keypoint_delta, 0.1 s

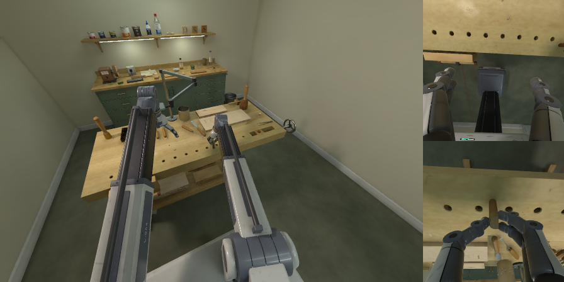R 17 700 734, -15 95 27, -88 0 -48, 11, tips 0 -14 145, 12 14 146, -12 15 147. L -256 500 544, 0 100 0, 92 0 39, 126, tips 0 75 145, 12 -74 147, -12 -74 147. Camera 771, 0 69 73, 100 0 0

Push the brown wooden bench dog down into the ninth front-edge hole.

R500499500490501494509501504t500524486i500480491m500481491 L500500500500500499500500499
